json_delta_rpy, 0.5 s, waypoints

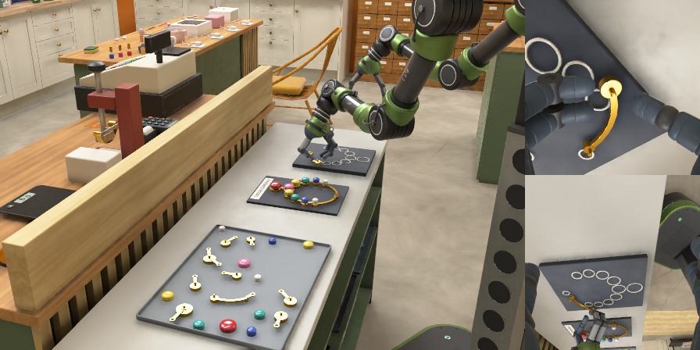R 700 -231 992, -14 22 -97, -84 -54 0, 126, tips 0 -75 146, 12 74 147, -12 74 147. L 597 107 856, -2 -5 -100, 24 97 -6, 28, tips 0 23 129, 12 -22 130, -12 -22 131. Base. Camera -712 1380 1608, 72 -57 -41, -62 -79 0

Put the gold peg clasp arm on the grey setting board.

{"right": {"position": {"x": 0.0, "y": 0.1, "z": 0.1}}, "left": {"position": {"x": 0.0, "y": 0.2, "z": -6.8}, "rotation": {"roll": 0.0, "pitch": 0.0, "yaw": 0.1}, "grip": 0.21, "thumb": {"thumb_x": 0.0, "thumb_y": -2.0, "thumb_z": 0.0}, "index": {"index_x": 0.0, "index_y": 1.0, "index_z": 0.0}, "middle": {"middle_x": 0.0, "middle_y": 2.0, "middle_z": 0.0}}}
